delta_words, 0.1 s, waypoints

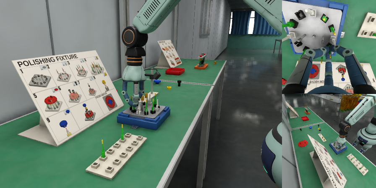R -30 267 773, -3 100 -6, -74 -6 -67, 1, tips 0 -7 146, 9 3 146, -8 3 147. Base. Camera 347, 0 29 96, 100 0 0

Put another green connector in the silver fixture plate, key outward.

R right 0 close 1t500499500i501501501m499501501
